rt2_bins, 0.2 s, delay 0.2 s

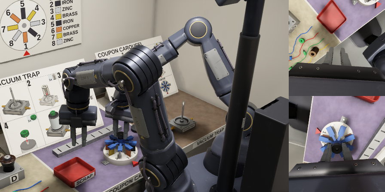R 415 46 98, 0 0 -100, 90 43 0, 28. L 346 286 201, 0 0 -100, -71 -71 0, 20. Base. Camera -566 938 930, 62 -64 -45, -70 -71 5

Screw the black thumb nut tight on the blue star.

0 128 128 128 128 127 46 254 128 128 128 128 128 128 209 128 128 128
